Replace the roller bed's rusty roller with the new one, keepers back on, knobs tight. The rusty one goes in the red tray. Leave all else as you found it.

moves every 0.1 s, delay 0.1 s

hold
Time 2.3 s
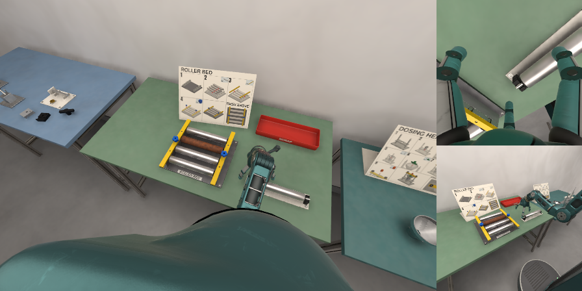C556 R542694348510599509494509401148t500416653i573542653m427542653e510646265

R500497500
R500492500e500492500
R500488500e500486500
R500489500e500487500
hold
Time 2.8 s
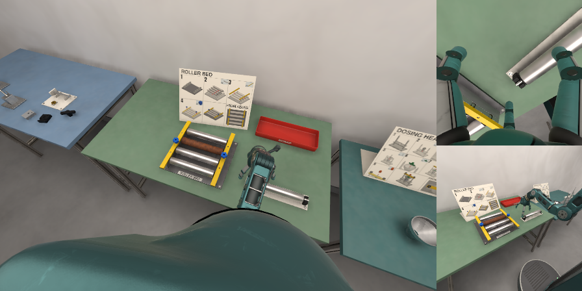C556 R542694348510599509494509401148t500416653i573542653m427542653e510647265

hold
hold
hold
R499484499513492494500t500503500i497498500m503498500
R499469497525483489500t500509500i493496500m507496500
R499466494528482485500t500512500i490494500m510494500
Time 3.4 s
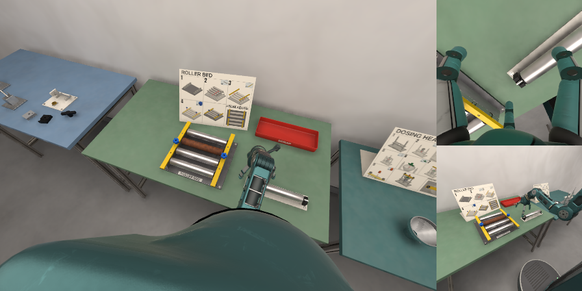C556 R542691348513598517499517401148t500416653i572542653m428542653e509647261

R499469496528483483500t500510500i491495500m510495500
R499475498526485484500t500508500i491495500m509495500
R501480499522488485500t500505500i491495500m509495500
R502487500515493489500t500505500i491495500m509495500
Rt500506500i491495500m509495500
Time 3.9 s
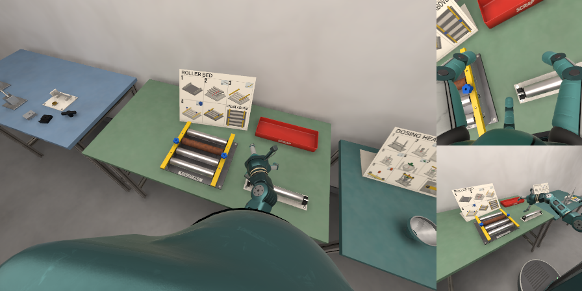C556 R542675349525572564537554425118t500431653i558534653m442533653e500649242

Rt500507500i491495500m509495500
Rt500508500i490494500m510494500
Rt500508500i490494500m510494500
Rt500508500i496498500m504498500 B500500501
R500500500500500499500t500508500i496498500m504498500 B500500506
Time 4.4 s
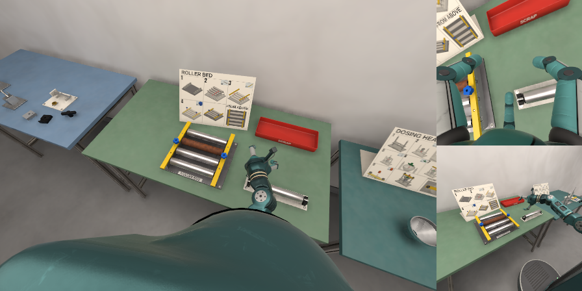C556 R542674349527567569541557429091t500442653i544526653m456526653e499649240

Rt500508500 B500500513
Rt500499500 B500500520
Rt500508499i486492497m514492497 B500500525
R499500500t500502500i499499500m501500500 B500500532
Rt500508499i493496499m507496499 B500500538
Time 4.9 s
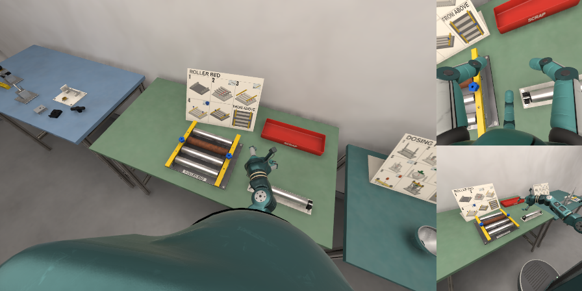C556 R542674348527567569542556429077t500449653i539523653m461522653e499649240

Rt500501500i506503501m494504501 B500500543
B500500548
R499500500 B500500554
Rt500499500 B500500559
B500500564
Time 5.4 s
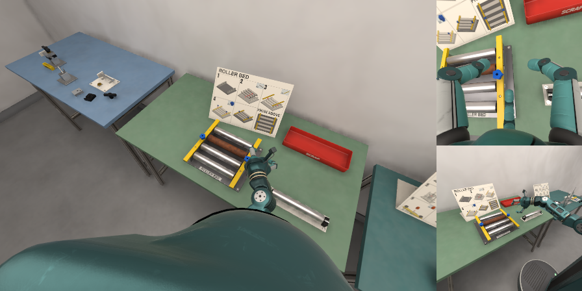C556 R542674348527567569542556429074t500454652i539522652m461523652e499649240

B500500567
B500500570
B500500574
B500500577
R499499501 B500500580
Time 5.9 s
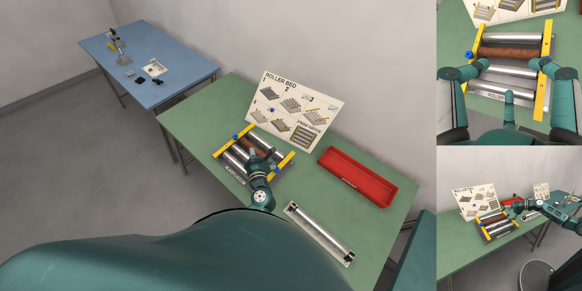C556 R541674348527567569542556429075t500454652i540523652m460523653e499649240

B500500581
R500500500 B500500583
B500500584
R500500500500499500500 B500500585
B500500585
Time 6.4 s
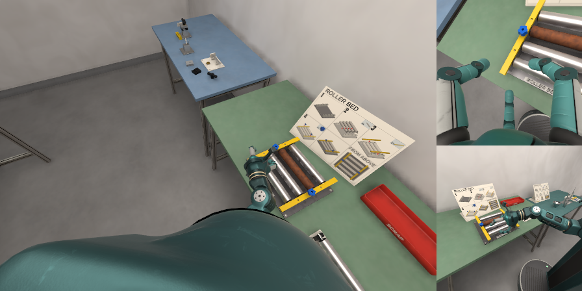C556 R541674349527567569542556429075t500454652i540523652m460523653e499649240

B500500584
B500500583
B500500581
B500500579
B500500576
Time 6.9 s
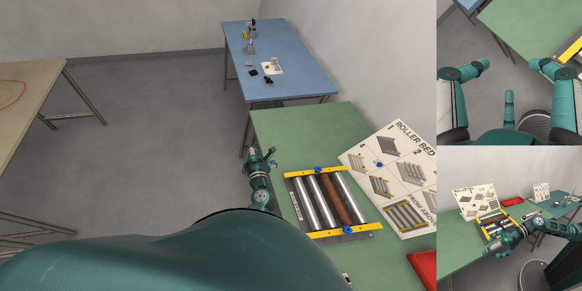C556 R541674349527567569542556429075t500454652i540523652m460523653e499649240

B500500573
B500500570
B500500566
R500500499 B500500561
B500500556
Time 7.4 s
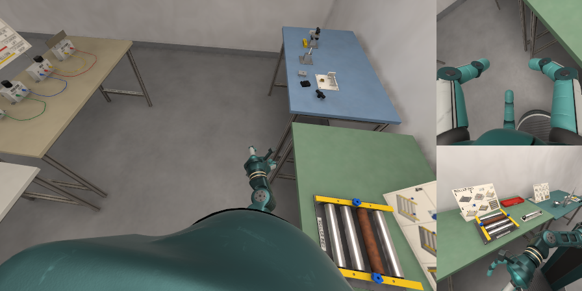C556 R541674349527567569542556429075t500454652i540523652m460523653e499649240

B500500551
R501500500 B500500547
B500500541
B500500535
B500500529
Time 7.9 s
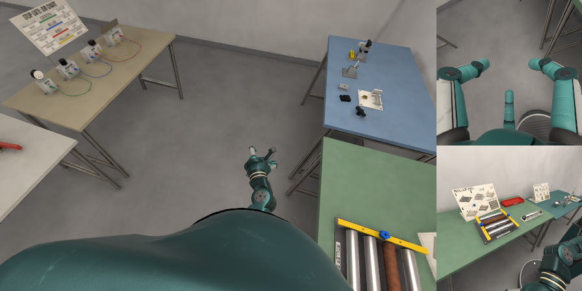C556 R542674349527567569542556429075t500454652i540523652m460523653e499649240

B500500522
B500500516
R501500499 B500500510
B501500504
B507500500
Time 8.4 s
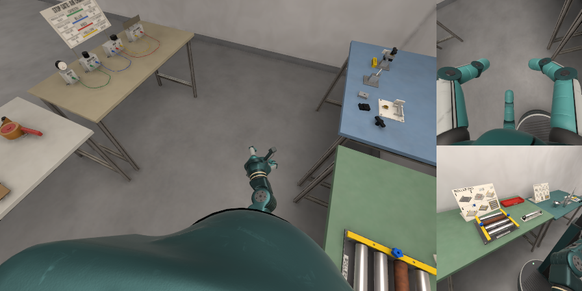C556 R542674348527567569542556429075t500454652i540523652m460523653e499649240

R500500501500501501500 B518500499
B530500499
R502502505500500500500 B541500500
B550500500
B557500500
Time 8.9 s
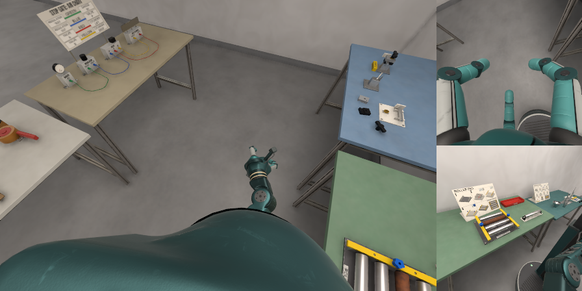C556 R542673349527567570541557429075t500454652i540523652m460523653e499649241

B561500500
B564500500
B565500500
B562500500
B557500500
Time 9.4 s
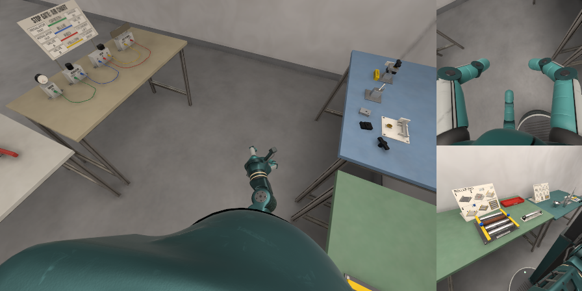C556 R542674349527567569542557429075t500454652i540523652m460523653e499649240

B551500500
B542500500
B533500500
B521500500
B509500500
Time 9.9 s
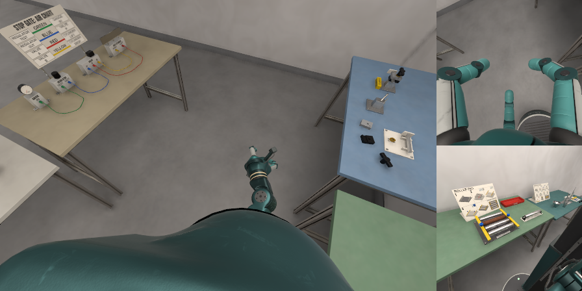C556 R542674348527567569541557429075t500454652i540523652m460523653e498649239

B501500497
B499500492
B499500486
B500500480
B500500474
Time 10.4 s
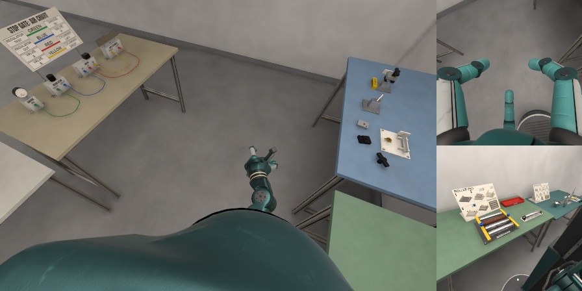C556 R542674349527567569542557429075t500454652i540523652m460523652e499649241

R502501501 B500500467
B500500462
B500500457
B500500452
B500500447
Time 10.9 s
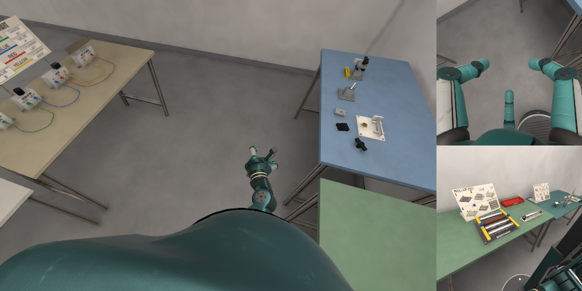C556 R542674348527567569541557429075t500454652i540523652m460523652e499649240

B500500443
B500500438
B500500434
B500500430
R501500499 B500500427
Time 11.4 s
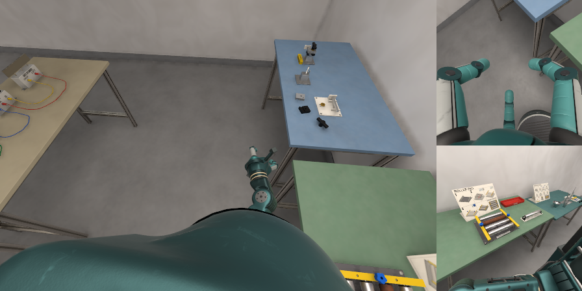C556 R542674348527567569542557429075t500454652i540523652m460523653e499649240

B500500425
R500500500 B500500422
B500500420
B500500417
B500500416
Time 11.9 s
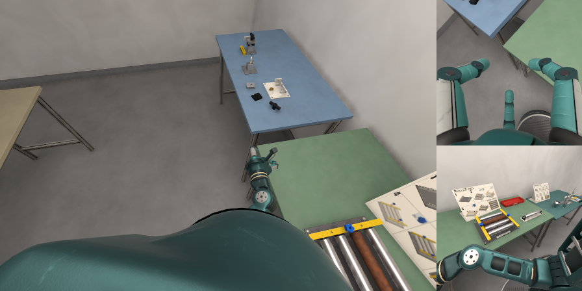C556 R542674348527567569541557429075t500454652i540523652m460523653e499649240

B500500416
B500500415
B500500415
B499500415
B499500416
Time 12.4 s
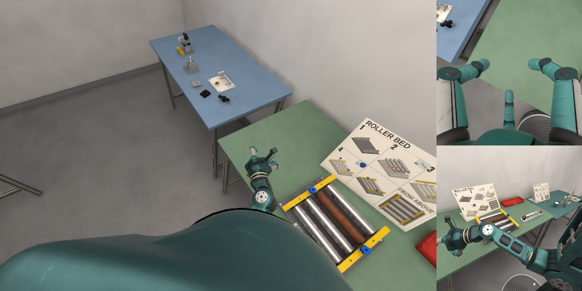C556 R542674348527567569542557429075t500454652i540523652m460523653e499649240

B500500418
B500500419
B500500422
B500500424
B500500428
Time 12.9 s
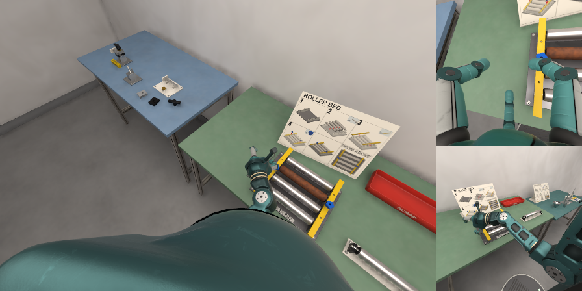C556 R542674348527567569542557429075t500454652i540523652m460523653e499649240

B500500430
B500500434
B500500439
B500500443
B500500448
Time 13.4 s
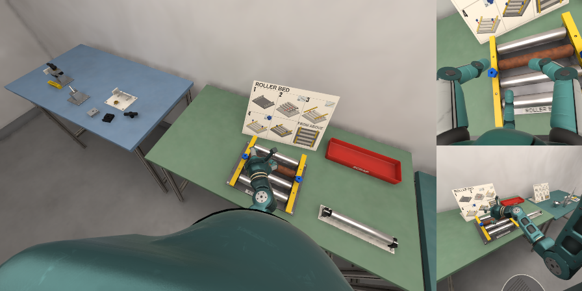C556 R542674348527567569542557429075t500454652i540523652m460523653e499649240

B500500453
R499500500 B500500459
B500500464
B500500469
B500500475
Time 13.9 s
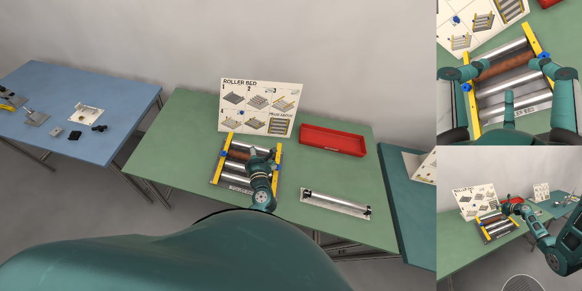C556 R542674348527567569542557429075t500454652i540523652m460523653e499649240

B500500480
B500500486
R499500501 B500500493
hold
hold
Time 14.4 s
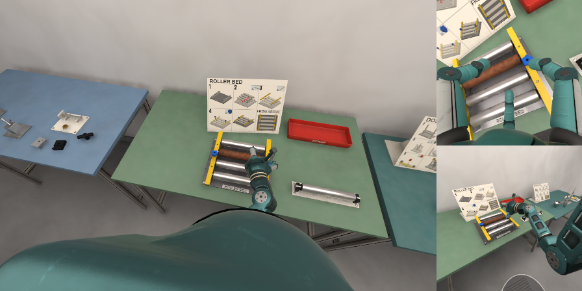C556 R542674348527567569542557429075t500454652i540523652m460523653e499649240

R505503504491504508500
R512506509483509515500
R517508512477514518500
R519511513474516520500
R520512513472519519500
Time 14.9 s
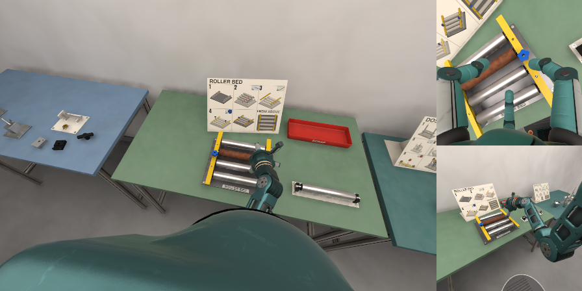C556 R546677351520584550523546414075t500454652i540523653m460523653e506649252

R520514513470521517500
R519515514469521515500
R517515512471519512500
R515513510476516508500
R510508506485510504500
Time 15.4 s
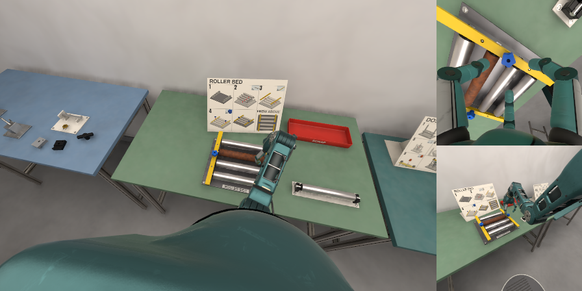C556 R556685356499600493480493402075t500454652i540523653m460523653e523636285

R503503502494503501500
R499501499499500500500
hold
Rt500501500i499499500m501499500
R500504500t500507500i494497500m506497500
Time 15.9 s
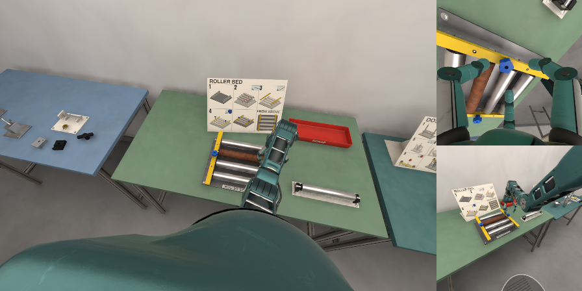C556 R558687358494598480473479406075t500454652i540523653m460523653e527629294

R500509500t500512500i490494500m510494500
R500512500t500512500i490494500m510494500
R500512500t500512500i489494500m511494500
R499512500t500512500i489494500m511494500
R499512500t500512500i489494500m511494500
